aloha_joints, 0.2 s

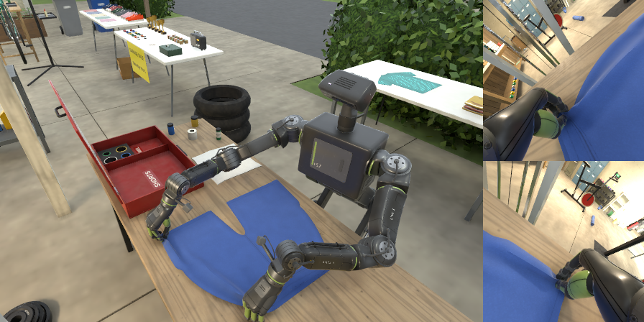R joints 68 27 -42 52 38 -71 21, 696 -317 17, -3 1 -100, 98 -17 -4, 0, tips 17 39 125, 22 54 127, 9 52 126, -13 47 121, -28 49 110. L joints 67 19 -53 67 42 -74 27, 659 115 15, -3 0 -100, -98 18 3, 0, tips 13 -51 119, 24 -57 125, 3 -59 125, -12 -52 122, -28 -54 109. Torso joints 296. Base. Camera 1023 402 890, -59 -56 -58, -69 72 0
[1.169, 0.326, -0.933, 1.170, 0.738, -1.285, 0.465, 0.00, 0.013, -0.051, 0.119, 0.024, -0.057, 0.125, 0.003, -0.059, 0.125, -0.012, -0.052, 0.122, -0.028, -0.054, 0.109, 1.181, 0.476, -0.727, 0.902, 0.661, -1.242, 0.370, 0.00, 0.017, 0.039, 0.125, 0.022, 0.054, 0.127, 0.009, 0.052, 0.126, -0.013, 0.047, 0.121, -0.028, 0.049, 0.110, 0.296, 0.000, 0.000, 0.000]

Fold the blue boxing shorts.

[1.167, 0.325, -0.934, 1.161, 0.740, -1.285, 0.462, 0.00, 0.020, -0.077, 0.103, 0.019, -0.035, 0.114, 0.004, -0.046, 0.120, -0.012, -0.051, 0.122, -0.028, -0.053, 0.109, 1.183, 0.471, -0.730, 0.890, 0.660, -1.241, 0.367, 0.00, 0.021, 0.084, 0.097, 0.018, 0.026, 0.112, 0.005, 0.039, 0.119, -0.013, 0.047, 0.121, -0.028, 0.050, 0.110, 0.296, 0.000, 0.000, 0.000]
